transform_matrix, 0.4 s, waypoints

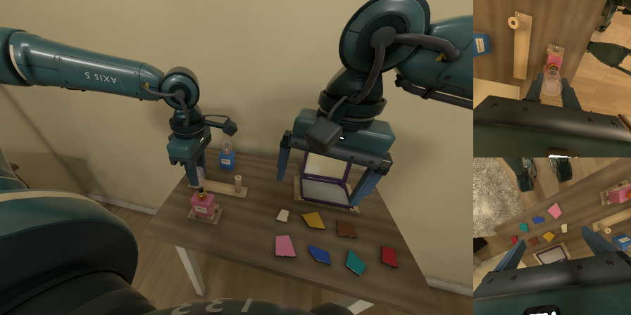R 352 14 1016, 0 0 -100, 0 100 0, 110. L 335 270 939, 0 0 -100, -97 -24 0, 34. Base. Camera 106 40 1229, 71 37 -60, 47 -88 0
right matrix: -1.000 0.001 0.000 0.352 0.001 1.000 0.001 0.014 0.000 0.001 -1.000 1.016; gripper: 0.110
left matrix: 0.239 -0.971 0.003 0.335 -0.971 -0.239 0.000 0.270 0.000 -0.003 -1.000 0.939; gripper: 0.034
base: 0.000 0.000 0.000

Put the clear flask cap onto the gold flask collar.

left matrix: 0.224 -0.975 0.000 0.333 -0.975 -0.224 -0.004 0.268 0.004 0.001 -1.000 0.938; gripper: 0.027
base: -0.001 0.000 0.000
